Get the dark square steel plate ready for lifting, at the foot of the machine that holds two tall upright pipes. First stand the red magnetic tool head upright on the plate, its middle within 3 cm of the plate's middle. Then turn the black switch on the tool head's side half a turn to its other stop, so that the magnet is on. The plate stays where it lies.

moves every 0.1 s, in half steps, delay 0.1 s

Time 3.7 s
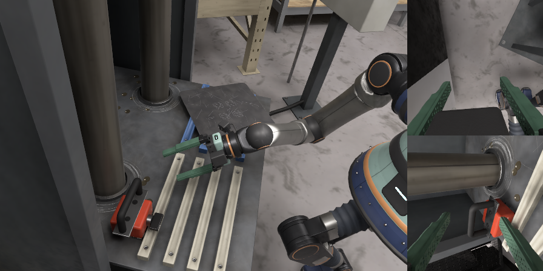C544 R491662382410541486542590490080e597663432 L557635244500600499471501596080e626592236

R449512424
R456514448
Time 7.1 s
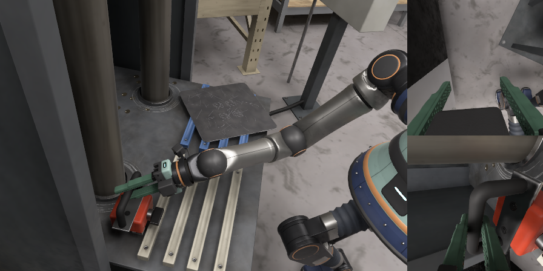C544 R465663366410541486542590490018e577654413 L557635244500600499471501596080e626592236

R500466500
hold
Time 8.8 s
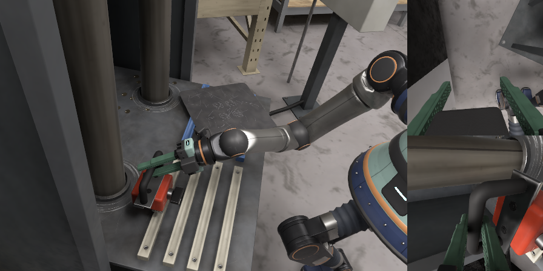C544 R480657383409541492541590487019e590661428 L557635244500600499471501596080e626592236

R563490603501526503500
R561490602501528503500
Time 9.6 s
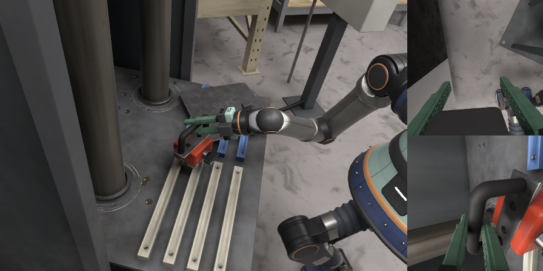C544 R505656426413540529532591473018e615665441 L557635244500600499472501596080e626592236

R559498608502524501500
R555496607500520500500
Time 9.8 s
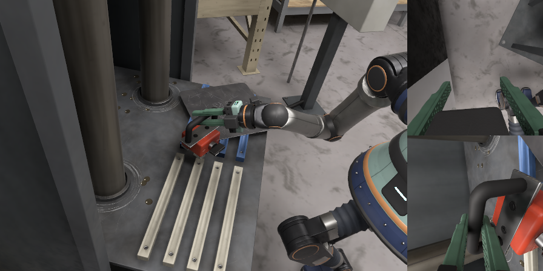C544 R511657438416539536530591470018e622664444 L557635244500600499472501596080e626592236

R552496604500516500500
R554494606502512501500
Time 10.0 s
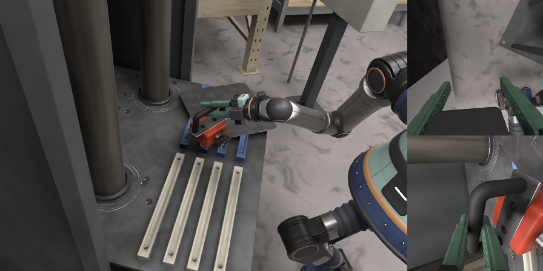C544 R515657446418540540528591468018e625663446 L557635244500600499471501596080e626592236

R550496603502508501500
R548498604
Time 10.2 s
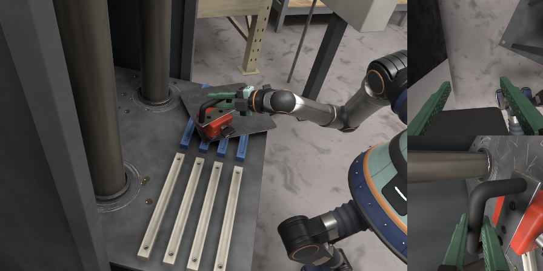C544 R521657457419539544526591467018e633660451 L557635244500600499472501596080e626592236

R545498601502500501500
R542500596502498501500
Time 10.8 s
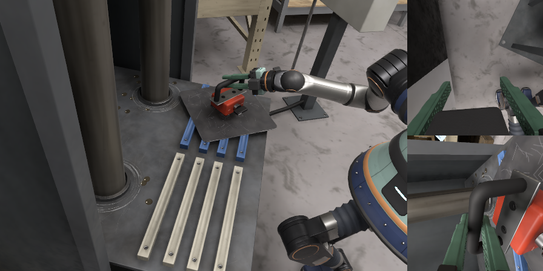C544 R533661488420538546525591468018e653647459 L557635244500600499471501596080e626592236

R508518515
R503514505
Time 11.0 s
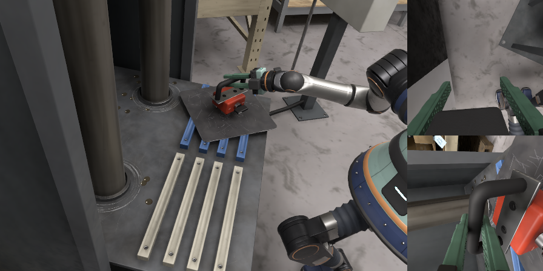C544 R534663491420538548524592468018e653648458 L557635244500600499471501596080e626592236

R502508501
hold
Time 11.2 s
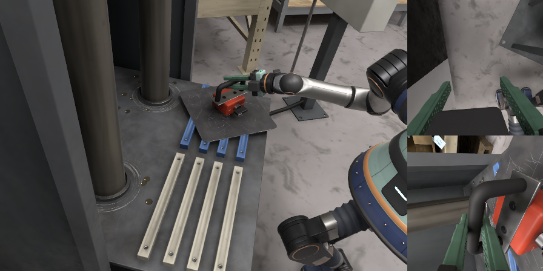C544 R534665492420538547524592468018e653648457 L557635244500600499472501596080e626592236

R501496498
hold
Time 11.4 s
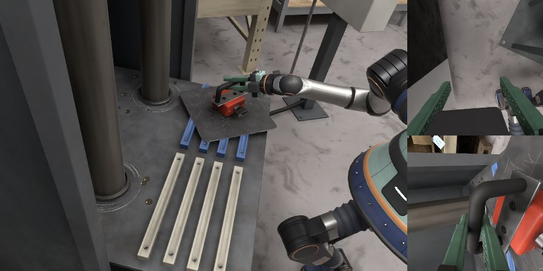C544 R535666492420538547524592468018e653648457 L557635244500600499471501596080e626592236

hold
R500498500500502500519
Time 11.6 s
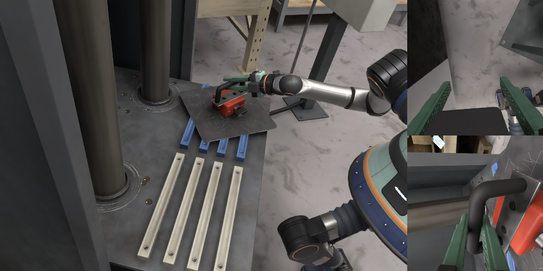C544 R534666492420538547524592468018e653648457 L557635244500600499472501596080e626592236

hold
R503498499500500500500
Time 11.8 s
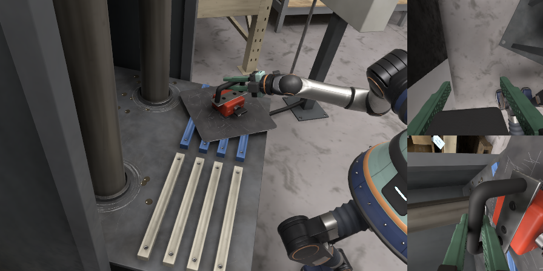C544 R534665492421537548524592468024e653649457 L557635244500600499471501596080e626592236

hold
R506506500
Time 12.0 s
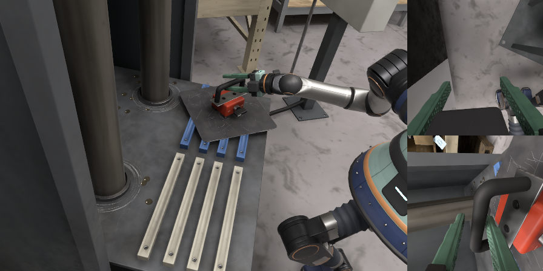C544 R534665492420537548524592468037e653648457 L557635244500600499472501596080e626592236

R518496489
R535486478501502498500
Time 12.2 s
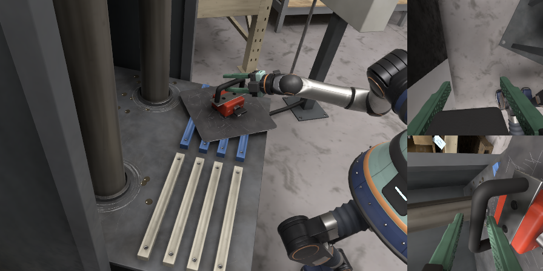C544 R535665491420537548524592468037e654648456 L557635244500600499472501596080e626592236

R551480466509508499500
R557478462520512496500
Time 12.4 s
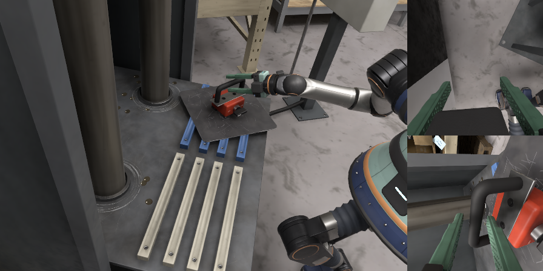C544 R540663489421537549524592469037e659648452 L557635244500600499471501596080e626592236

R545484466545502477500
R529494476570490454500
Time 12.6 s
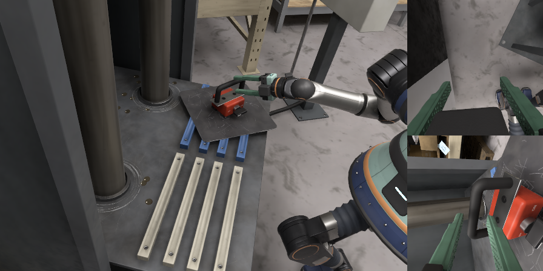C544 R546661484424534556526594477037e662649447 L558635244500600499471501596080e626592236

R520500483581482440500
R516502484581480438500
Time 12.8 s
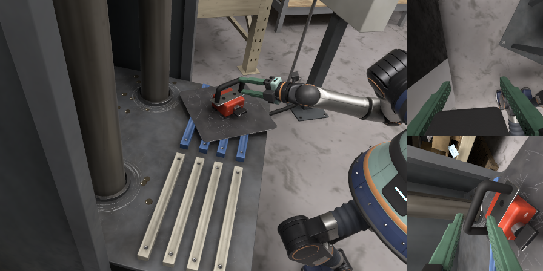C544 R548661482427533560540592499037e663648448 L557635244500600499471501596080e626592236

R514506483578482435500
R514510483576484435500
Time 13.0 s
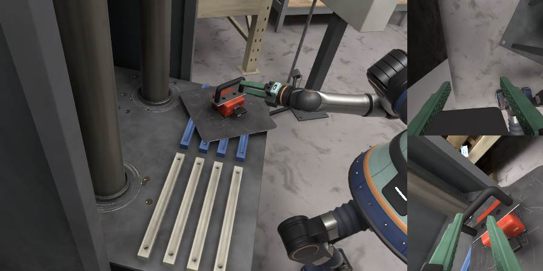C544 R550662480430529566562570535037e661644456 L557635244500600499472501596080e626592236

R512510483575484432500
R510514482574484429497
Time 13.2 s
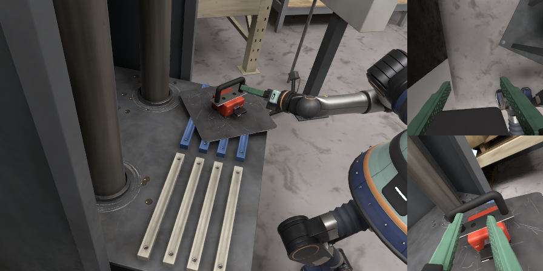C544 R552663479433526570573540555037e658642461 L557635244500600499472501596080e626592236

R510516482572486427507
R510518482571486426500
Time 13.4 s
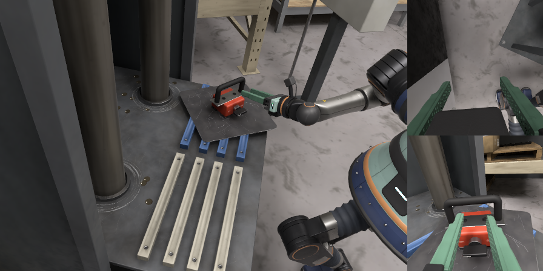C544 R553664477435524572576512564034e656641463 L557635244500600499471501596080e626592236

R508522482567484423500
R506526483564482422495
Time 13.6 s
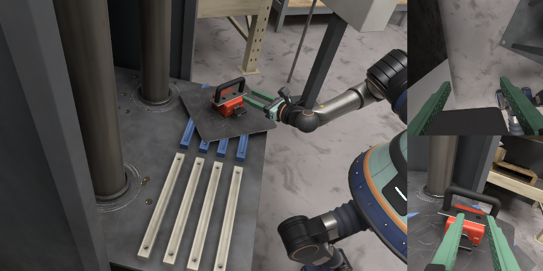C544 R554666475438521576567465565034e648640468 L557635244500600499472501596080e626592236

R504530482564480420500
R504532482562478419500
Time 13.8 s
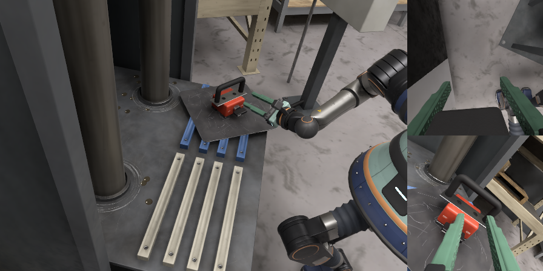C544 R555669473439521576548433556029e643639471 L557635244500600499472501596080e626592236

R505536485560478421500
R505540485556480426500
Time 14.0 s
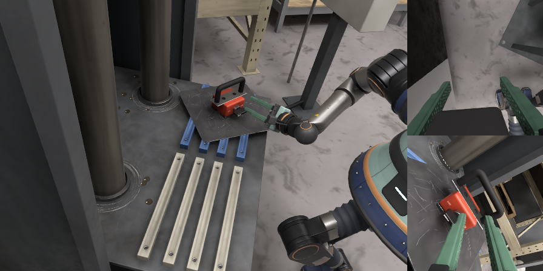C544 R556672471439521576520411541029e638638474 L557635244500600499472501596080e626592236

R504542487538488449500
R504540489519494475500
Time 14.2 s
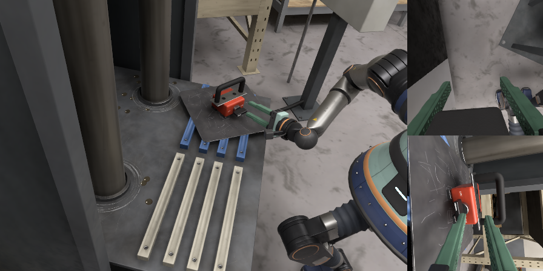C544 R556677470439521576495403522029e635639474 L557635244500600499472501596080e626592236

R504526493
R501510498
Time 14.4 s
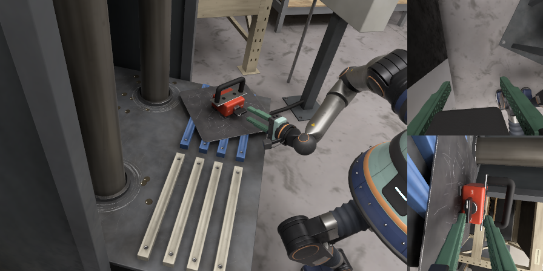C544 R557680469439521577488402518029e635640473 L557635244500600499472501596080e626592236

hold
hold
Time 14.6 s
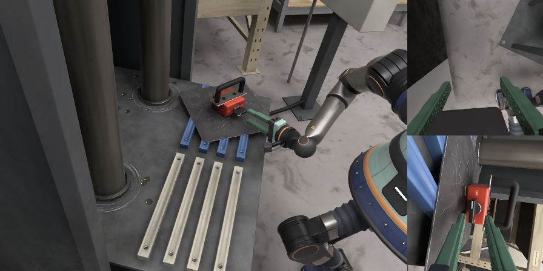C544 R557681469439521577488402517029e635640472 L557635244500600499471501596080e626592236

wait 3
R499502502
hold
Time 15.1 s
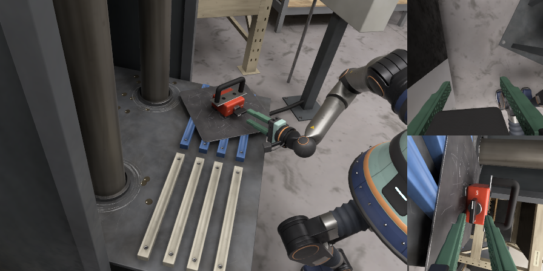C544 R557681469439521577488402518029e635640472 L557635244500600499471501596080e626592236

hold
hold
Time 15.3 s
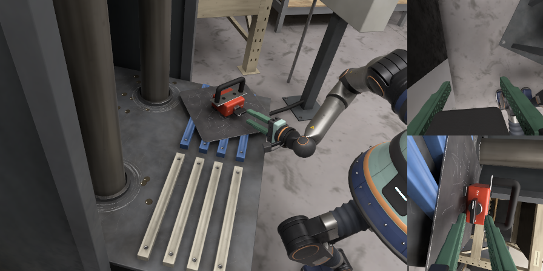C544 R557682469439521577488402517029e635640472 L557635244500600499471501596080e626592236

R496502505
R491506514500498500500
R487510521
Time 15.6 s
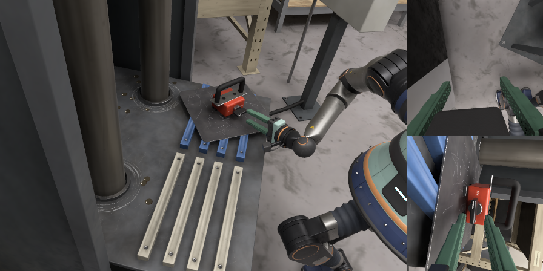C544 R556682470439521576488402517029e634640473 L557635244500600499472501596080e626592236

R484512524500498500500
R482510523
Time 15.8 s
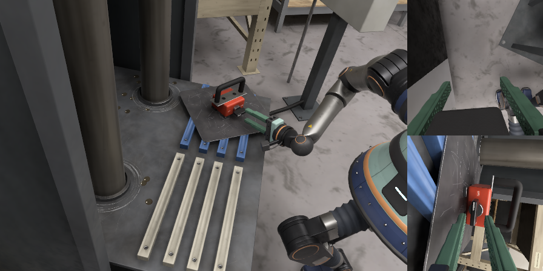C544 R555683472438521576488402517029e634639474 L557635244500600499472501596080e626592236

R482506522
R486504518
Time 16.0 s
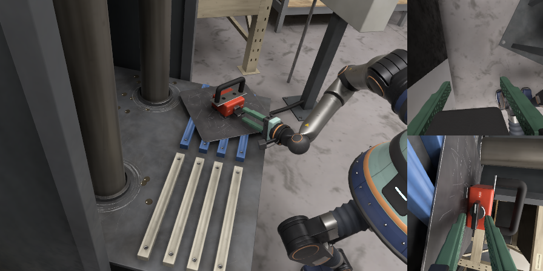C544 R552684475438521576488402517029e633638474 L557635244500600499472501596080e626592236

R489504515500500500470
R492504510
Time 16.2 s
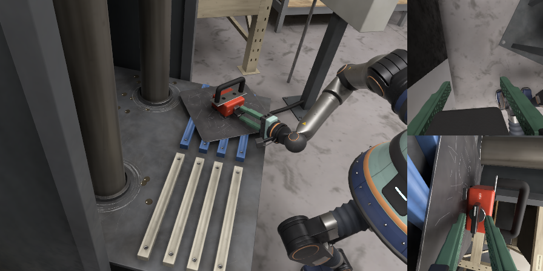C544 R551685477438521576488402517029e632638475 L557635244500600499471501596080e626592236

R494502504
hold
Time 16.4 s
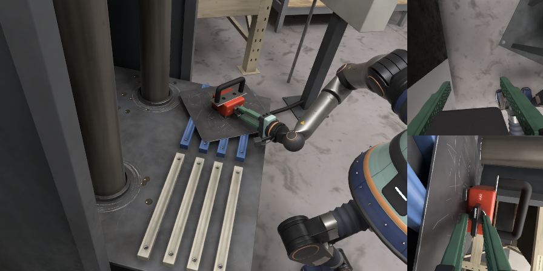C544 R550685477438521576488402517017e632638475 L557635244500600499471501596080e626592236

R498502499497500501500
R500502500489502509500
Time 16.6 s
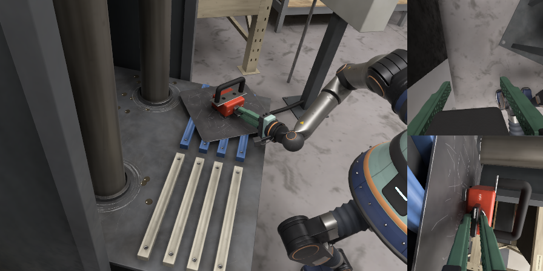C544 R550685478438520576488402517013e632638475 L557635244500600499471501596080e626592236

R500502500478506522500
R500502500464510539500
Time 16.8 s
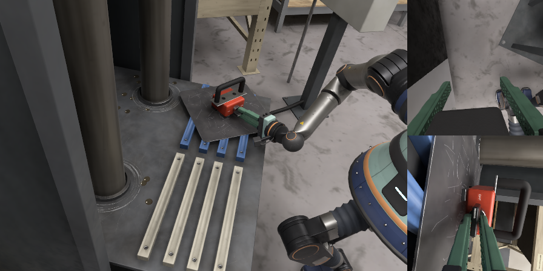C544 R550685477438520576494402521013e633639474 L557635244500600499471501596080e626592236

R502502501453516552500
R502500501443520563500
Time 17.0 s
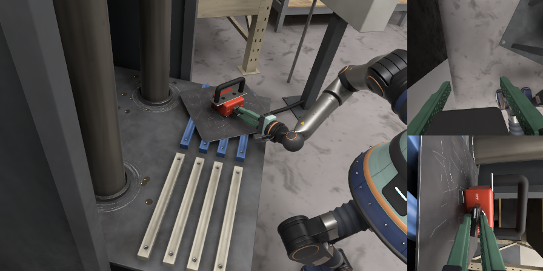C544 R550685477437520575505405529013e634639474 L557635244500600499471501596080e626592236

R502502501439520570500
R500502500435520577500
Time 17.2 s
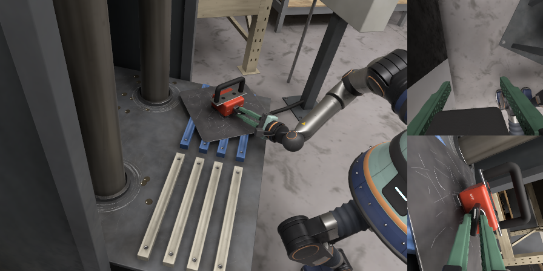C544 R550685477438520576535420550012e639643469 L557635244500600499471501596080e626592236

R499502502431522581500
R497500501431522583500
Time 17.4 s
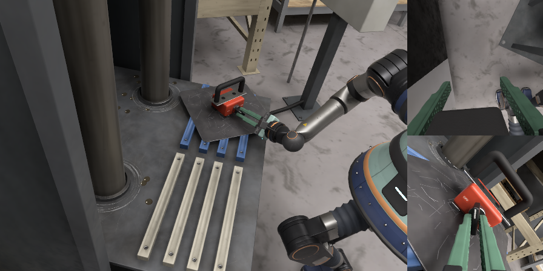C544 R550685477438520576559447562011e643646465 L557635244500600499471501596080e626592236

R498500499430520584500
R496498499433520583500
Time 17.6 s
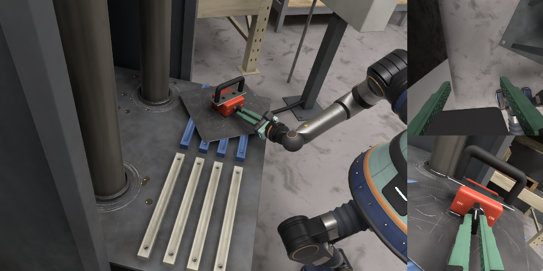C544 R550685477439520577575484564010e647649460 L557635244500600499471501596080e626592236

R498498499433520583500
R504496501433524583500
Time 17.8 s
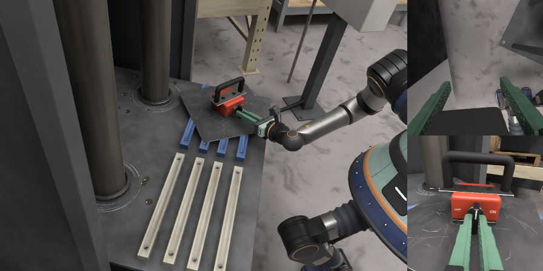C544 R549686477437520575577523559010e650651456 L557635244500600499471501596080e626592236

R506496502433526583500
R505496504433528581500e516522451
